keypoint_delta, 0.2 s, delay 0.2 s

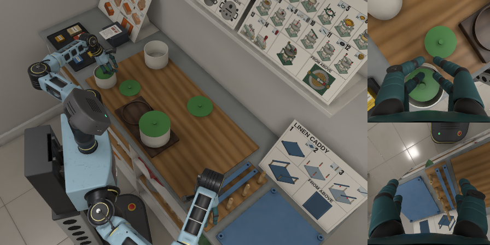R 125 1217 446, 0 100 0, -25 0 97, 112, tips 19 -66 131, 19 66 131, -19 66 131, -19 -66 131. L -324 1370 1243, 40 91 2, 5 0 -100, 14, tips 19 15 131, 19 -15 131, -19 -16 131, -19 16 131. Base. Camera 1492, 3 83 55, 100 -4 0

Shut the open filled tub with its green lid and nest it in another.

R500500500r500500500 L582534469500501496499501505t500500500i500500500m500500500r500501500 B500500500
